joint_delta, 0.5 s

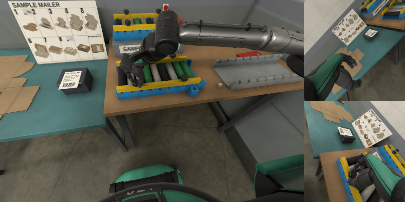R joints 104 44 -91 122 69 -61 43, 460 -12 944, 0 0 -100, 76 64 0, 18, tips 16 23 125, 15 68 126, 7 45 70, -10 42 62, -22 41 56. L joints 141 123 -86 108 97 -100 -23, 274 559 1063, 1 0 -100, -98 19 -1, 46, tips 15 -16 124, 24 -78 126, 7 -77 125, -10 -40 66, -22 -39 59. Torso joints 206. Base. Head -10 45. Camera 152 -14 1243, 57 -12 -81, -17 -98 3

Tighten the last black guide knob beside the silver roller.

R500500500500500499501489t481508500i518493500m500500500r500500500l500500500 L500500500500500500500499t500499500i500500500m500500500r500500500l500500499 B500500500 E499500
